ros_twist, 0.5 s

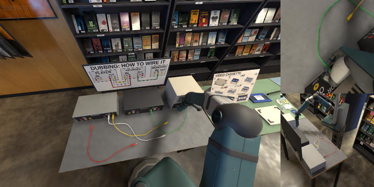R 530 371 31, 72 -2 -70, -66 28 -69, 1, tips 18 35 106, 19 56 108, 7 45 63. Base. Head 57 51. Camera -19 236 750, 34 52 -78, 84 -54 0

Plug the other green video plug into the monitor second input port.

twist: {linear: {x: 0.001, y: 0.007, z: 0.003}, angular: {x: 0.04, y: -0.10, z: 0.10}}
gripper: {position: 0.000}
thumb: {thumb_x: 0.001, thumb_y: 0.003, thumb_z: -0.001}
index: {index_x: 0.000, index_y: 0.000, index_z: 0.000}
middle: {middle_x: 0.000, middle_y: 0.000, middle_z: 0.000}
cmd_vel: {linear: {x: 0.000, y: 0.000}, angular: {z: 0.000}}
head: {pan: 0.00, tilt: 0.00}
